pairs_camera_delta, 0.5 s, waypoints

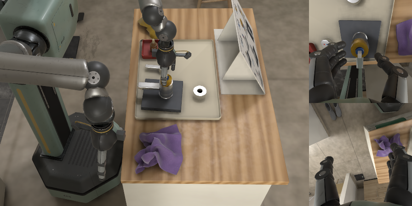R -136 150 1126, 2 60 80, 21 -78 58, 126, tips 0 -75 145, 23 74 147, 0 74 147, -23 74 147. L 47 -116 1523, 3 60 80, -17 79 -59, 66, tips 0 42 145, 23 -41 147, 0 -42 147, -23 -41 146. Base. Camera 1301, -2 -60 -80

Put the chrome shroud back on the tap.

R: position x=-1 y=+0 z=+0 index index_x=+0 index_y=+0 index_z=+0 middle middle_x=+0 middle_y=+0 middle_z=+0 ring ring_x=+0 ring_y=+0 ring_z=+0 | L: position x=+40 y=-11 z=-11 rotation rx=+0.1 ry=+1.4 rz=+1.9 grip=+7 thumb thumb_x=+0 thumb_y=+4 thumb_z=+0 index index_x=+0 index_y=-4 index_z=+0 middle middle_x=+0 middle_y=-3 middle_z=+0 ring ring_x=+0 ring_y=-4 ring_z=+0 | base forward=+0 left=+0 turn_left=+0.0
